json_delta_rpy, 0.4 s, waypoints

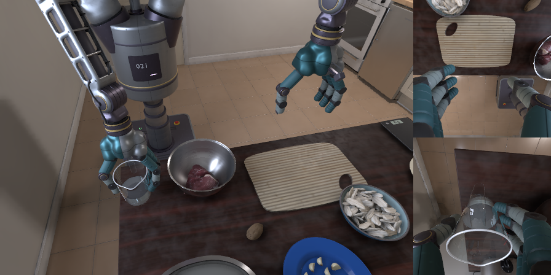R 758 -93 833, 21 2 -98, -6 100 0, 109, tips 0 -74 232, 37 45 235, 0 64 235, -37 53 234. L 722 552 1065, 0 0 -100, 0 -100 0, 144, tips 0 88 232, 37 -86 234, 0 -85 235, -37 -85 235. Camera 1345 48 1597, -70 16 -70, 23 97 0

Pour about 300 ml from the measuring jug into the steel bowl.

{"right": {"position": {"x": 0.2, "y": -0.9, "z": -0.1}, "grip": 0.43, "thumb": {"thumb_x": 0.0, "thumb_y": 26.7, "thumb_z": -3.4}, "index": {"index_x": 0.0, "index_y": -6.5, "index_z": -2.1}, "middle": {"middle_x": 0.0, "middle_y": -11.7, "middle_z": -1.2}, "ring": {"ring_x": 0.0, "ring_y": -12.0, "ring_z": -1.2}}, "left": {"position": {"x": 0.1, "y": -0.4, "z": 0.0}, "thumb": {"thumb_x": 0.0, "thumb_y": 0.5, "thumb_z": 0.0}, "index": {"index_x": 0.0, "index_y": 0.1, "index_z": 0.2}, "middle": {"middle_x": 0.0, "middle_y": -0.4, "middle_z": 0.0}, "ring": {"ring_x": 0.0, "ring_y": -0.4, "ring_z": 0.0}}}
